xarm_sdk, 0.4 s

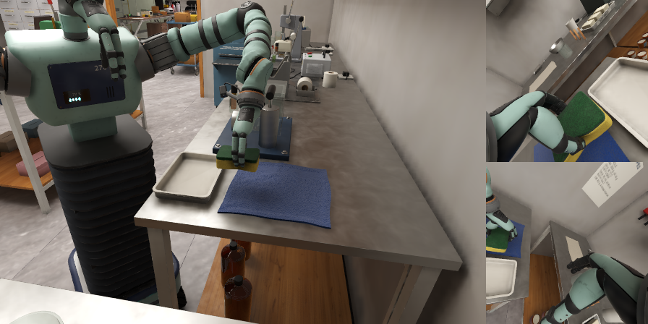R 467 -11 298, 0 0 -100, 100 0 0, 81, tips 13 -10 103, 18 89 104, 3 90 105. L 566 219 91, 0 1 -100, -71 71 0, 44, tips 13 -11 105, 18 -68 105, 4 -68 105. Camera 1082 -151 427, -71 52 -48, 58 82 3
right.set_servo_cartesian([467.0, -10.9, 298.4, -179.8, 0.1, 90.0])
right.set_gripper_position(850)
right.move_thumb(12.6, -10.3, 103.3)
right.move_index(17.8, 89.0, 104.3)
right.move_middle(3.4, 89.6, 105.3)
left.set_servo_cartesian([566.3, 219.1, 91.0, 179.9, 0.4, -135.1])
left.set_gripper_position(466)
left.move_thumb(12.7, -11.2, 104.6)
left.move_index(17.6, -67.7, 105.0)
left.move_middle(3.6, -68.3, 105.1)

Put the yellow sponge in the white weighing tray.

right.set_servo_cartesian([467.3, -10.8, 298.7, -179.9, 0.1, 90.1])
left.set_servo_cartesian([515.4, 140.5, 88.0, 179.9, -0.1, -135.2])
left.set_gripper_position(319)
left.move_thumb(12.8, -15.7, 104.5)
left.move_index(17.6, -64.7, 105.0)
left.move_middle(3.5, -65.9, 104.9)
